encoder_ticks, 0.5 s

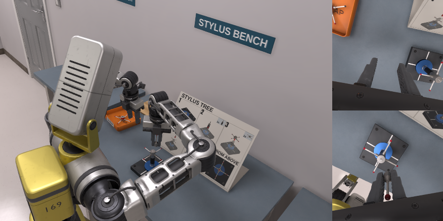R joints 102 3 -87 90 -78 94 -146, 375 66 187, 0 0 -100, 81 -59 0, 15. L joints 98 66 -81 123 -85 99 68, 377 262 186, 13 2 -99, 19 -98 1, 42. Torso joints 406. Base. Camera -114 -633 927, 50 66 -56, 82 -56 7
3208,2087,1059,3072,1160,3115,382,15,3164,2801,1122,3447,1079,3170,2825,42,406,0,0,2048

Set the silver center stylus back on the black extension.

3173,2037,1028,3033,1124,3080,378,0,3205,2865,1086,3325,1133,3231,2650,42,404,0,0,2048
